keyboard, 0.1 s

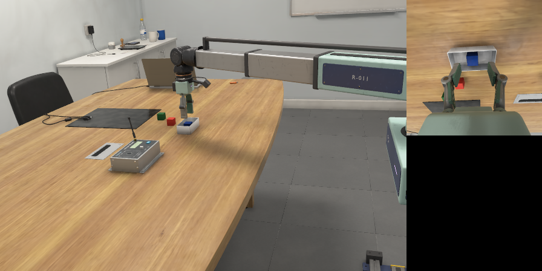R -97 477 1613, 0 100 0, -32 0 -95, 57. Base. Camera 551, -2 34 94, 100 7 0

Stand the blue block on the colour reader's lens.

> a1 f10 w2
